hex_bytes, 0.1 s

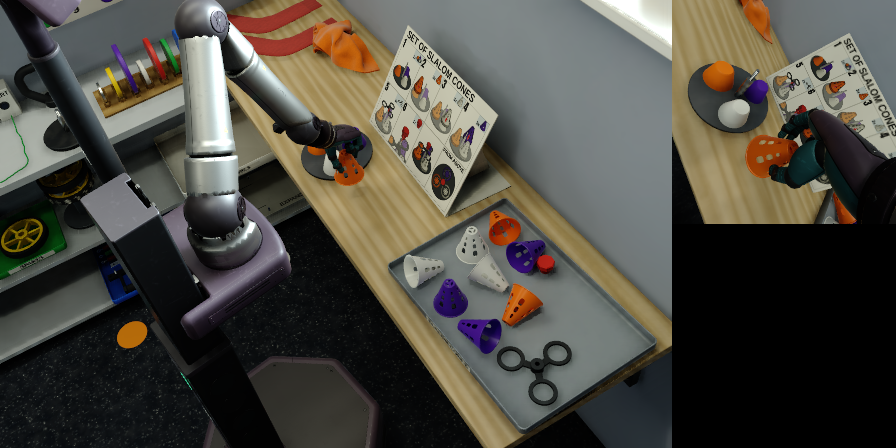R -179 1304 1306, 12 99 -7, 48 0 88, 42, tips 15 17 124, 24 75 125, 6 73 125, -10 41 61, -21 39 56. Base. Camera 1434, -12 76 64, 99 16 0

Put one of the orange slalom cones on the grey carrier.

8B88487E47FB7F77CAB7E800800800800800800800800800800800800800800800800800800
